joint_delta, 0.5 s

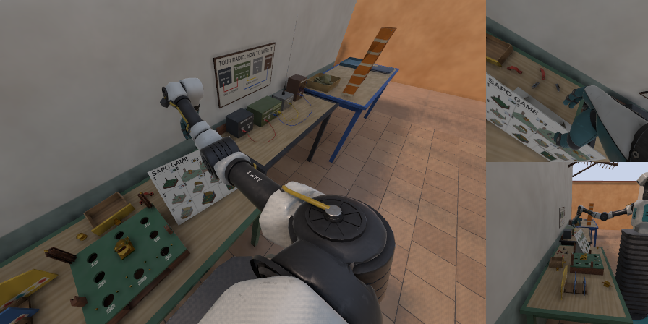R joints 65 12 46 12 -95 -1, 637 -325 334, -33 14 -93, 94 -5 -34, 59, tips 15 10 124, 24 84 126, 7 84 125, -10 40 66, -21 39 60. Torso joints 449. Base. Head -46 46. Camera 50 -61 793, 48 -50 -72, -72 -70 0

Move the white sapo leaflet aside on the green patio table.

R488494482495524531489t500506500i500495500m500495500r500500500l500500500 B500500500
